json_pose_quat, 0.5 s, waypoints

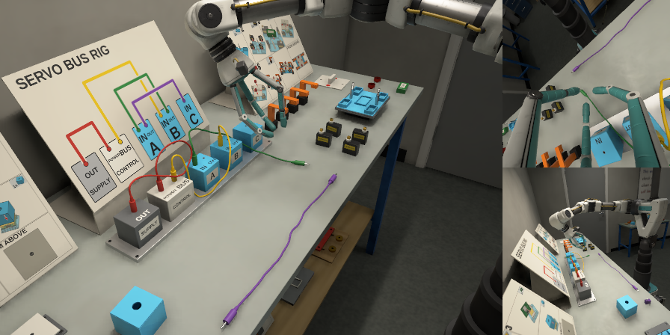R 568 -110 125, -57 -10 -82, 77 28 -57, 31, tips 0 -22 199, 19 11 199, -19 11 199. Base. Camera 215 673 610, 39 -72 -57, -88 -47 -1
{"arm": {"position": [0.568, -0.110, 0.125], "rotation": [0.210, -0.561, -0.771, 0.218], "gripper": 0.031, "thumb": [0.000, -0.022, 0.199], "index": [0.019, 0.011, 0.199], "middle": [-0.019, 0.011, 0.199]}, "base": [0.000, 0.000, 0.000]}

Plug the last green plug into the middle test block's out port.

{"arm": {"position": [0.538, -0.154, 0.042], "rotation": [0.233, -0.578, -0.725, 0.293], "middle": [-0.020, 0.011, 0.200]}}
